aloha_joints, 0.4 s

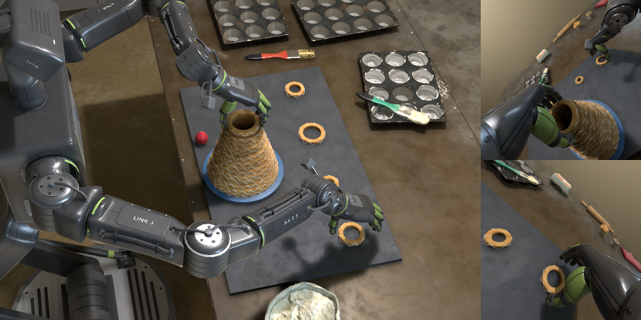R joints 85 34 -95 61 72 -46 29, 689 -245 855, 2 0 -100, 99 10 2, 80, tips 15 -1 124, 21 94 126, 4 95 125, -13 95 122, -28 96 107. L joints 100 21 -86 107 64 -88 80, 483 -3 1009, 2 0 -100, -99 10 -2, 73, tips 14 -1 124, 21 -89 125, 4 -91 125, -13 -85 122, -27 -87 109. Torso joints 363. Base. Camera 202 -1134 2288, 15 62 -77, 97 -23 0
[1.750, 0.366, -1.500, 1.870, 1.111, -1.538, 1.401, 0.76, 0.014, -0.001, 0.124, 0.021, -0.089, 0.125, 0.004, -0.091, 0.125, -0.013, -0.085, 0.122, -0.027, -0.087, 0.109, 1.478, 0.599, -1.653, 1.059, 1.258, -0.802, 0.508, 0.84, 0.015, -0.001, 0.124, 0.021, 0.094, 0.126, 0.004, 0.095, 0.125, -0.013, 0.095, 0.122, -0.028, 0.096, 0.107, 0.363, 0.000, 0.000, 0.000]

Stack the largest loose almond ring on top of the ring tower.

[1.747, 0.369, -1.502, 1.872, 1.108, -1.536, 1.401, 0.62, 0.013, -0.001, 0.124, 0.021, -0.088, 0.125, 0.004, -0.090, 0.125, -0.012, -0.083, 0.122, -0.027, -0.086, 0.109, 1.478, 0.599, -1.653, 1.059, 1.258, -0.802, 0.508, 0.84, 0.015, -0.001, 0.124, 0.021, 0.095, 0.126, 0.004, 0.094, 0.125, -0.013, 0.094, 0.122, -0.028, 0.095, 0.107, 0.363, 0.000, 0.000, 0.000]
